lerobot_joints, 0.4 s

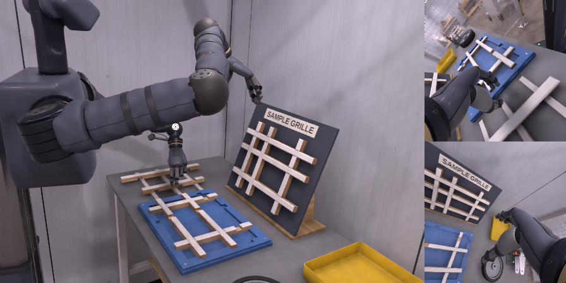R joints 105 14 -73 89 -111 100 -110, 554 11 492, 0 0 -100, 100 0 0, 96, tips 15 -12 123, 21 106 124, 4 106 125, -13 107 122, -28 104 102. L joints 22 65 -39 85 107 -73 -93, 416 374 66, 0 -1 -100, 5 100 -1, 30, tips 14 -25 124, 24 -69 125, 6 -70 126, -10 -40 66, -21 -39 60. Torso joints 849. Camera 209 -969 712, 25 91 -33, 97 -26 3
{"right_j1.pos": 105.3, "right_j2.pos": 14.0, "right_j3.pos": -73.1, "right_j4.pos": 89.3, "right_j5.pos": -111.5, "right_j6.pos": 100.4, "right_j7.pos": -109.8, "right_grip.pos": 100, "right_thumb_x.pos": 14.9, "right_thumb_y.pos": -12.0, "right_thumb_z.pos": 123.1, "right_index_x.pos": 21.1, "right_index_y.pos": 105.6, "right_index_z.pos": 124.2, "right_middle_x.pos": 3.9, "right_middle_y.pos": 106.3, "right_middle_z.pos": 125.3, "right_ring_x.pos": -12.6, "right_ring_y.pos": 106.7, "right_ring_z.pos": 121.6, "right_little_x.pos": -28.2, "right_little_y.pos": 104.3, "right_little_z.pos": 102.2, "left_j1.pos": 22.4, "left_j2.pos": 65.1, "left_j3.pos": -39.3, "left_j4.pos": 85.1, "left_j5.pos": 106.6, "left_j6.pos": -72.6, "left_j7.pos": -92.7, "left_grip.pos": 31, "left_thumb_x.pos": 14.4, "left_thumb_y.pos": -24.5, "left_thumb_z.pos": 124.3, "left_index_x.pos": 24.1, "left_index_y.pos": -68.9, "left_index_z.pos": 125.5, "left_middle_x.pos": 6.4, "left_middle_y.pos": -69.5, "left_middle_z.pos": 125.6, "left_ring_x.pos": -9.8, "left_ring_y.pos": -40.4, "left_ring_z.pos": 66.1, "left_little_x.pos": -21.1, "left_little_y.pos": -38.9, "left_little_z.pos": 59.7, "t1.pos": 848.5}

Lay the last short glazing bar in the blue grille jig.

{"right_j1.pos": 105.3, "right_j2.pos": 14.0, "right_j3.pos": -73.1, "right_j4.pos": 89.3, "right_j5.pos": -111.5, "right_j6.pos": 100.4, "right_j7.pos": -109.8, "right_grip.pos": 100, "right_thumb_x.pos": 14.9, "right_thumb_y.pos": -12.0, "right_thumb_z.pos": 123.1, "right_index_x.pos": 21.1, "right_index_y.pos": 105.6, "right_index_z.pos": 124.3, "right_middle_x.pos": 3.9, "right_middle_y.pos": 106.3, "right_middle_z.pos": 125.3, "right_ring_x.pos": -12.6, "right_ring_y.pos": 106.7, "right_ring_z.pos": 121.6, "right_little_x.pos": -28.2, "right_little_y.pos": 104.3, "right_little_z.pos": 102.2, "left_j1.pos": 16.5, "left_j2.pos": 68.4, "left_j3.pos": -35.2, "left_j4.pos": 78.1, "left_j5.pos": 112.3, "left_j6.pos": -65.5, "left_j7.pos": -91.9, "left_grip.pos": 31, "left_thumb_x.pos": 14.5, "left_thumb_y.pos": -24.7, "left_thumb_z.pos": 124.3, "left_index_x.pos": 24.0, "left_index_y.pos": -68.6, "left_index_z.pos": 125.5, "left_middle_x.pos": 6.4, "left_middle_y.pos": -69.2, "left_middle_z.pos": 125.6, "left_ring_x.pos": -9.8, "left_ring_y.pos": -40.5, "left_ring_z.pos": 66.2, "left_little_x.pos": -20.8, "left_little_y.pos": -38.8, "left_little_z.pos": 59.6, "t1.pos": 848.5}
